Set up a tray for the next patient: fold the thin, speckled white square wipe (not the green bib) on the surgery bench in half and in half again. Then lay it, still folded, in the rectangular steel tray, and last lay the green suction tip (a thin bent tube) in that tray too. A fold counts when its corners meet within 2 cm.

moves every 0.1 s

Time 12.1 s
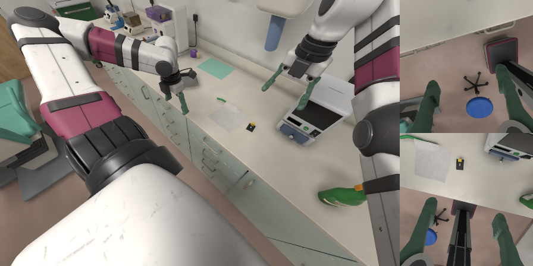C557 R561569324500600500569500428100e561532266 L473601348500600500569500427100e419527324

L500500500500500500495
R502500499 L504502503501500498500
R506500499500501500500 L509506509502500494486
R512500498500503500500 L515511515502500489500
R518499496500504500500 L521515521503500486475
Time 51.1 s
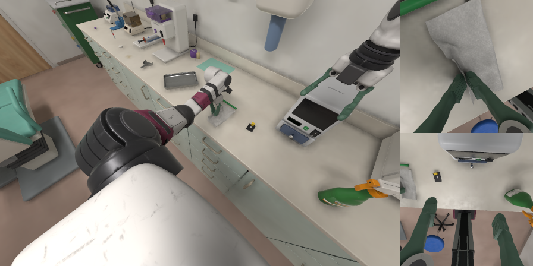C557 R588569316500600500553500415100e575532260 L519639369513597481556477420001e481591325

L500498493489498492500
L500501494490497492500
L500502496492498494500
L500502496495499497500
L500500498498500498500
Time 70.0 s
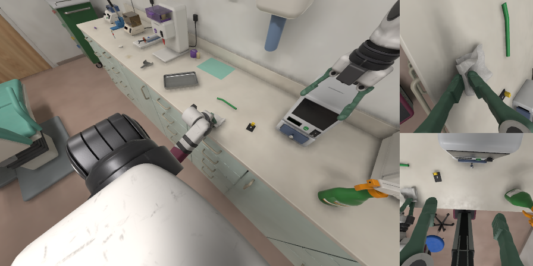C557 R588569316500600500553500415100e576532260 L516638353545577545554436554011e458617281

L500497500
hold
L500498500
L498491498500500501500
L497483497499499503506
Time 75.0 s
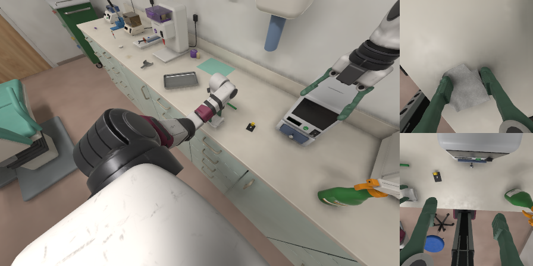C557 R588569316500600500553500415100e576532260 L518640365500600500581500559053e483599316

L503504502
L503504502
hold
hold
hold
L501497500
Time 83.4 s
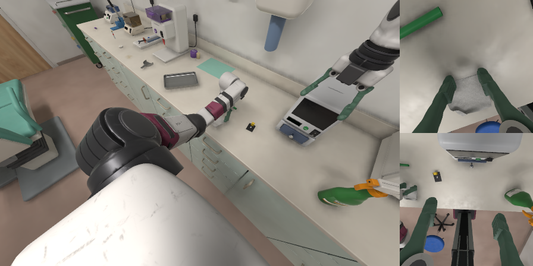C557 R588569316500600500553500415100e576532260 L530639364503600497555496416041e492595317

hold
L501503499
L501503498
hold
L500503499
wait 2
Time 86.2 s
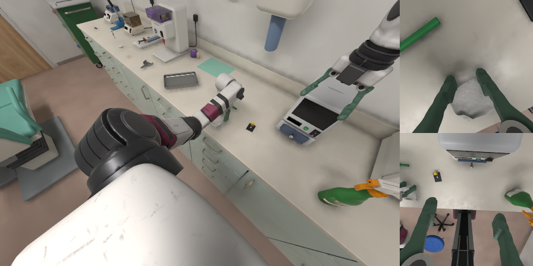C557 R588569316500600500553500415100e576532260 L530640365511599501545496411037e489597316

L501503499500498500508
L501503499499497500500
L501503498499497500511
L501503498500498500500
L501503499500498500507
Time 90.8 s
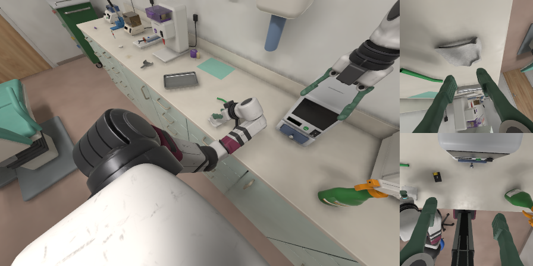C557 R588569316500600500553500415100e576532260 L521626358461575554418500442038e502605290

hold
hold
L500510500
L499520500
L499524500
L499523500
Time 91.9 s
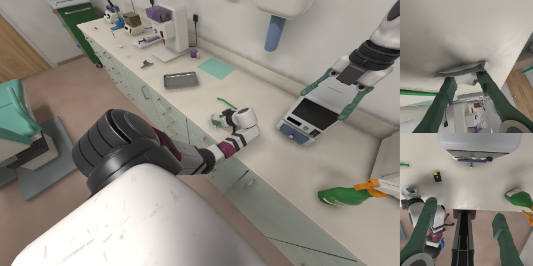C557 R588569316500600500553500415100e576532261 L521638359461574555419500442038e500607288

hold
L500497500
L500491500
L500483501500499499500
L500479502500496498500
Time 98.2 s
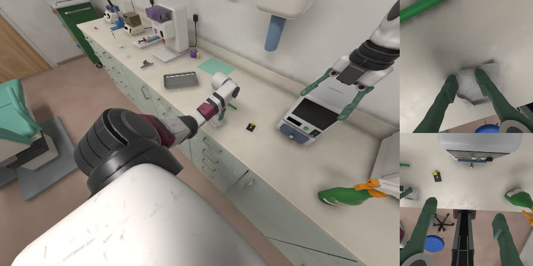C557 R588569316500600500553500415100e576532260 L523640366505600499559497419032e485598318

L501502500499500499497
L501502499499500499492
L501502498
L501502498500500500490
L502502498
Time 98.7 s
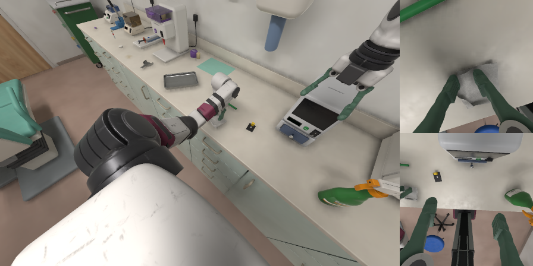C557 R588569316500600500553500415100e576532260 L523640366505600499559496419023e485598317

L502502498499500500490
hold
L501501499
L501501499
hold
hold
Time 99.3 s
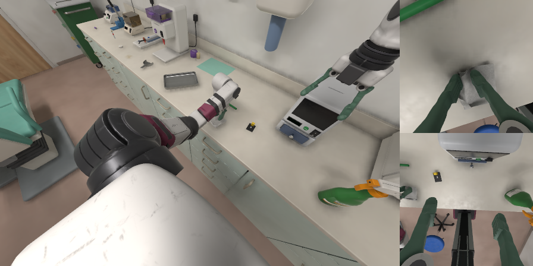C557 R588569316500600500553500415100e576532260 L524640365505600499559496419016e486598317

L500495499
L501489500500500499500
L504484504501500498500
L507482506503500497500
L507484505503500497503
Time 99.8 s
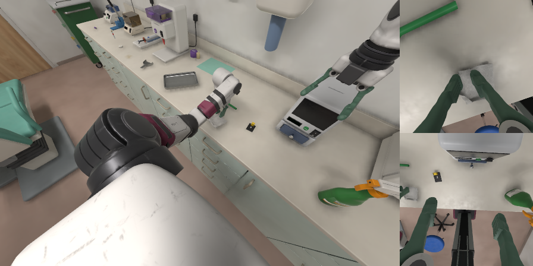C557 R588569316500600500553500415100e576532260 L525634366508600501558496419016e485596318

L506489504502500497500
L504494503
hold
hold
hold
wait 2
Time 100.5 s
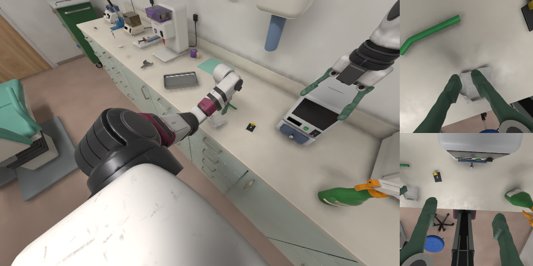C557 R588569316500600500553500415100e576532260 L527631367511599503558496419019e486595319

L500500499503503500500
L500499499506506500504
L499498498507510502500
L499497497508514504507
L499497498509515505500
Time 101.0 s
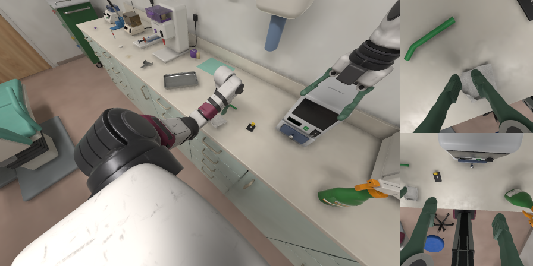C557 R588569316500600500553500415100e576532260 L527630367510599510548504412020e486598316

L499497497509515506509
L499497497508515508500
L499498497507514509503
L499498497506514510500
L498498497506514510503
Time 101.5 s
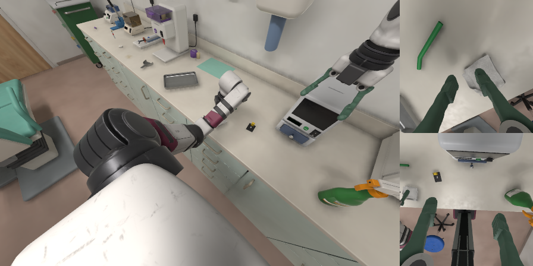C557 R588569316500600500553500415100e576532260 L526628365500597525516524404033e491601309

L498498497505513511500
L498499497505513512500
L498500497504513512500
L498500496503513512500
L498499497503513512500
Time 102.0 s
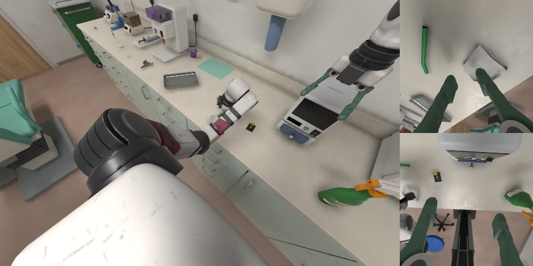C557 R588569316500600500553500415100e576532260 L525628363486593535485532407036e496602303

L497500497502513513503
L497500496502513513500
L498500496502512513500
L498501496501512513500
L498501496500513513500
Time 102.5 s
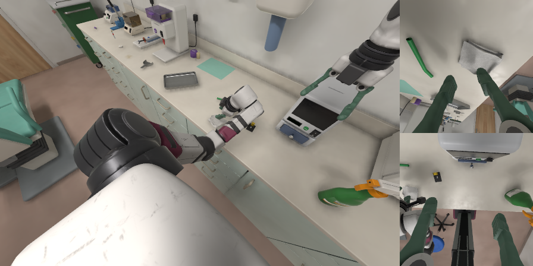C557 R588569316500600500553500415100e576532260 L524628362473587543455528415039e500603298

L497502496500513513500
L497502496500513513500
L497501497499513513500
L498501497499513512500
L498502496499513512500
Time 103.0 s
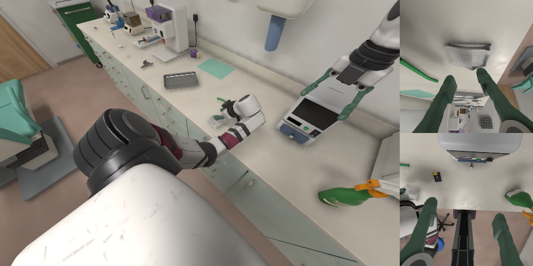C557 R588569316500600500553500415100e576532260 L522629360465579550430513430039e501604292

L498502496499512512500
L498504497499509509500
L499508498499506506500
L499513499
L499516500500501501500
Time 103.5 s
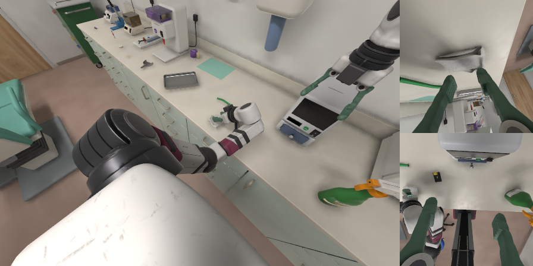C557 R588569316500600500553500415100e576532260 L521632358461574554419500441039e501606289

L500514500
L500511499
L500509499500500499500
L500506500
L500503500
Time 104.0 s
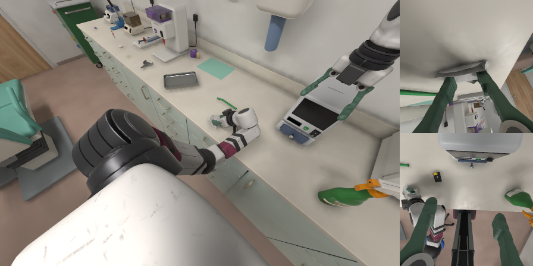C557 R588569316500600500553500415100e576532260 L521638358461574555419500442039e500606288

L500503500
hold
hold
L500503500499500500490
L501503501499500500490
L501503501500500500490
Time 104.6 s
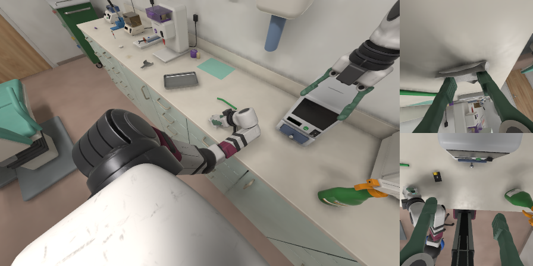C557 R588569316500600500553500415100e576532260 L522638359461574555419500442039e500606289

L501503501
L501503501
L501504502499500500490
L501503502499500500490
L501503501499500499490
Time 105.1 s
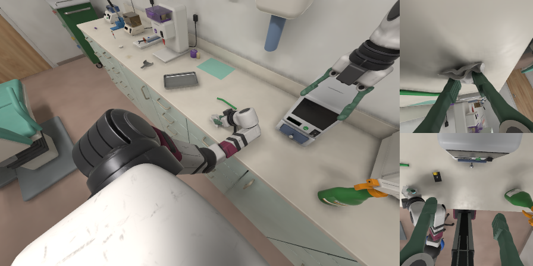C557 R588569316500600500553500415100e576532260 L522638359461574555419500442022e501606289

L500503501500500499490
L499503500500500500491
L499503499499500500493
L499502499
L498502499
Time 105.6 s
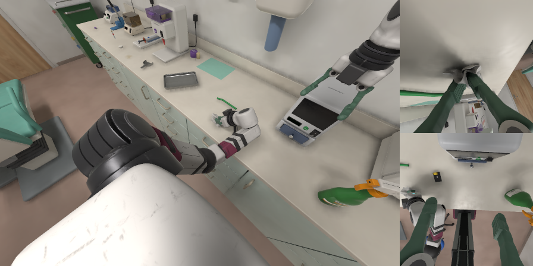C557 R588569316500600500553500415100e576532260 L522639359462575554419500442003e500606289

L498501499
L499495499
L499487500
L498476502
L497469504
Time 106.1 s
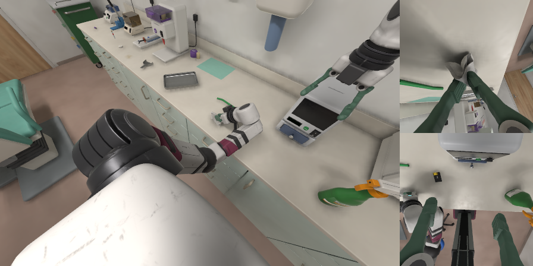C557 R588569316500600500553500415100e576532260 L521631359462575554418500442003e501606289

L497472503
L497480502
L498489502
hold
hold
hold
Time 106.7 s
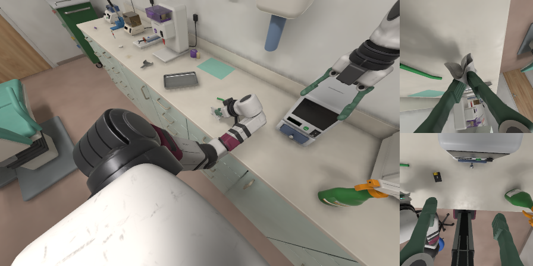C557 R588569316500600500553500415100e576532260 L520624360461575554419500442003e502604292

hold
L493499507501501500500
L485499516501503500500
L477500526500505501500
L471500534500506500500
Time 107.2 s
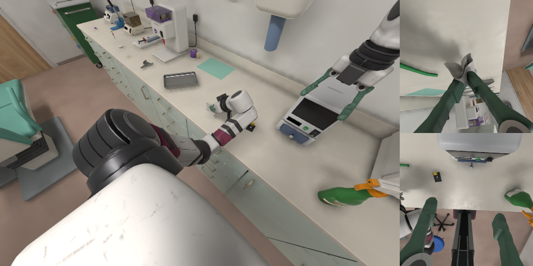C557 R588569316500600500553500415100e575532260 L514623367463574556416500445003e496606296

L467499537501506500500
L467498538501506500500
L467499537501507500500
L467499537501507500500
L466498537501507500500
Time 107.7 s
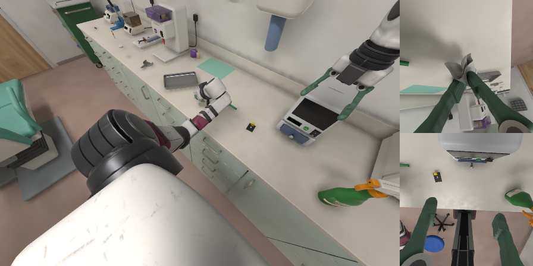C557 R588569316500600500553500415100e576532260 L494623390471573561410500457003e478605311

L466498537501507500500
L467499537502507500500
L467499537502507500500
L467499537501507500500
L467499537501507500500
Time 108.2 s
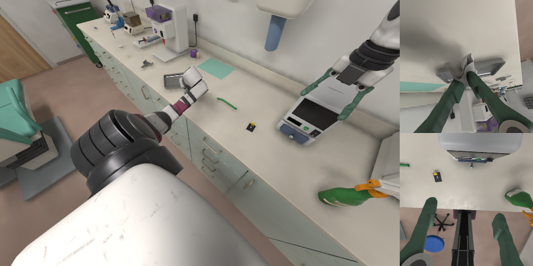C557 R588569316500600500553500415100e576532260 L476622411479572566405500470003e460597322

L467498538501506500500
L467498537501506500500
L469499535502507500500
L472499532502506500500
L479498524501504500500
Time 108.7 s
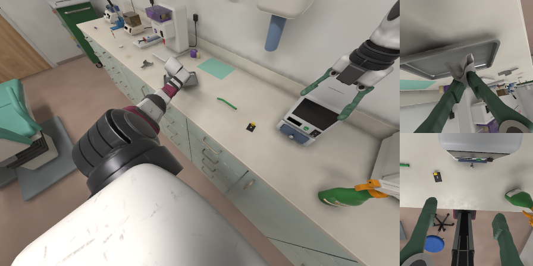C557 R588569316500600500553500415100e576532260 L459622431486571569402500480003e456584331

L486499515501503501500
L494500507
L499500501
hold
hold
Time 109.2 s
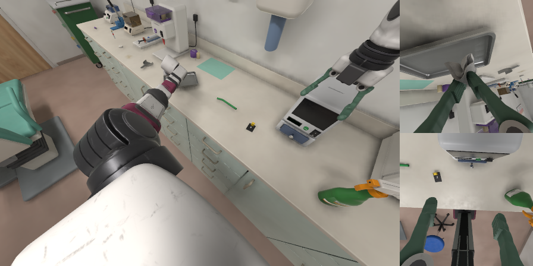C557 R588569316500600500553500415100e576532260 L457622434487571570402500482003e459581334

hold
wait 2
L500499500
R500502499
R500505500e501508500 L500499500e497504500
R500509500e500509500 Le495508500
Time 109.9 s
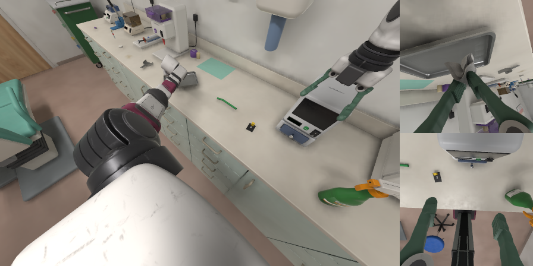C557 R588569316500600500553500415100e576533260 L457621434487571570402500482003e458581334

R500510500e500511500 Le494509501
R500512500e500513500 Le494509501
R500514499e500515500 L500499500e493511501
R500516499e500517500 Le493512502
R501517500e500518500 Le493512502
